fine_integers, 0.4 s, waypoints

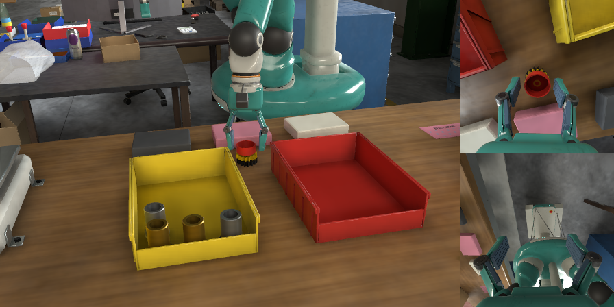R 431 83 266, 0 0 -100, 0 -100 0, 96. L 245 607 45, 5 13 -99, 94 -34 0, 59. Camera 451 1553 484, -16 -89 -43, -98 19 -3
43064,8257,26556,31416,-14,-16,9599,24452,60662,4474,-25024,-17561,-1737,5917

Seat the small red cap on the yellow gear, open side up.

43058,8242,26566,31418,-14,-9,9600,24493,60668,5923,-25021,-17562,-1751,6568
